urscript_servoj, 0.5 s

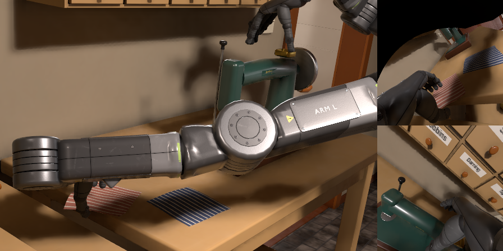R joints 112 17 -69 104 -110 108 -100, 473 1 272, 0 0 -100, 100 0 0, 96, tips 15 -12 123, 21 106 124, 4 106 125, -13 107 122, -28 104 102. L joints 66 56 -13 16 100 -108 -105, 475 561 24, 20 -41 -89, -40 80 -45, 55, tips 15 -12 124, 21 -81 125, 4 -82 125, -13 -82 122, -27 -84 109. Torso joints 190. Camera -182 1167 445, 58 -76 -29, -78 -62 10
servoj([1.9467, 0.2914, -1.2088, 1.8199, -1.9214, 1.8782, -1.7426]) # right
rq_move(0) # right
set_thumb([0.015, -0.012, 0.123]) # right
set_index([0.021, 0.106, 0.124]) # right
set_middle([0.004, 0.106, 0.125]) # right
set_ring([-0.013, 0.107, 0.122]) # right
set_little([-0.028, 0.104, 0.102]) # right
servoj([1.1450, 0.9755, -0.2305, 0.2875, 1.7413, -1.8869, -1.8396]) # left
rq_move(110) # left
set_thumb([0.015, -0.012, 0.124]) # left
set_index([0.021, -0.081, 0.125]) # left
set_middle([0.004, -0.082, 0.125]) # left
set_ring([-0.013, -0.082, 0.122]) # left
set_little([-0.027, -0.084, 0.109]) # left
set_torso([0.190])

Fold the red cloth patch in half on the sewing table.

servoj([1.0976, 0.9717, -0.2054, 0.3219, 1.7648, -1.8679, -1.8232]) # left
rq_move(109) # left
set_thumb([0.016, -0.011, 0.124]) # left
set_middle([0.004, -0.081, 0.125]) # left
set_ring([-0.013, -0.083, 0.122]) # left
